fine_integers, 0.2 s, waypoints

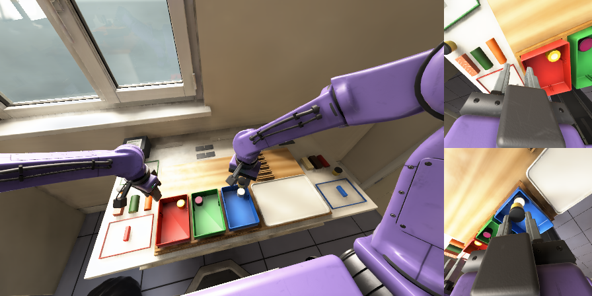R 397 -149 137, 0 1 -100, -58 -81 -1, 31. L 426 183 113, 0 0 -100, -57 -82 -1, 34. Base. Camera 128 -17 636, 67 -14 -73, -21 -98 0
39667,-14928,13655,-29821,9563,40,3130,42559,18336,11274,-29931,9383,-30,3429,0,0,0

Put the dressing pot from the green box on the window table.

39840,-23979,13051,-30449,7675,21,2527,40314,14436,11560,-29364,11282,-45,3429,-3,4,2
